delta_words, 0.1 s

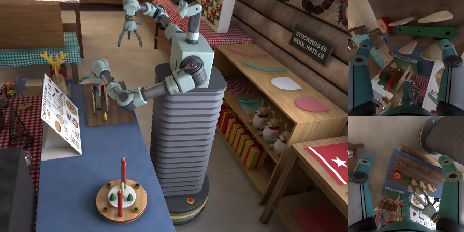R -218 728 1775, 0 100 0, 17 0 -99, 142, tips 0 -82 147, 71 41 147, -71 41 147. L -403 913 1514, -30 80 51, 50 59 -63, 142, tips 0 82 147, 71 -41 147, -71 -41 146. Base. Camera 1066, 6 59 81, 99 -10 0

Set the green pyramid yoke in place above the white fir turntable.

R near 1 tipaway 0i500500500m500500500 L left 6 down 35 near 2 tipaway 0t500500500i500500500m500500500 B500500500
